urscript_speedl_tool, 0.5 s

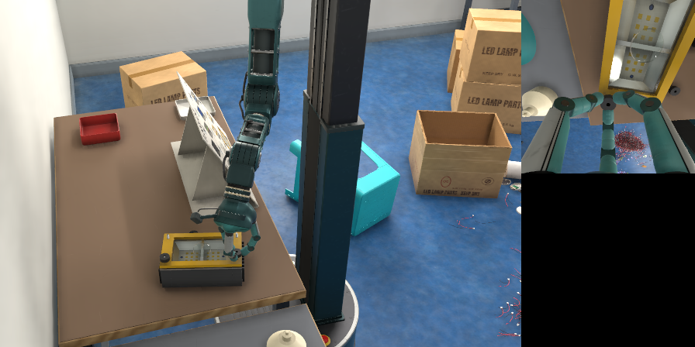R -57 1012 1081, 0 100 0, 33 0 95, 18, tips 0 -17 152, 15 9 152, -15 9 152. Base. Camera 1117, 0 58 81, 100 0 0

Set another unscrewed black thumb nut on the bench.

speedl(in_tool([-0.078, 0.059, -0.008, -0.02, 0.00, 0.22]), a=5)
rq_move(250)
set_thumb([0.000, 0.000, 0.000])
set_index([0.000, 0.000, 0.000])
set_middle([0.000, 0.000, 0.000])
set_base([0.000, 0.000, 0.000])
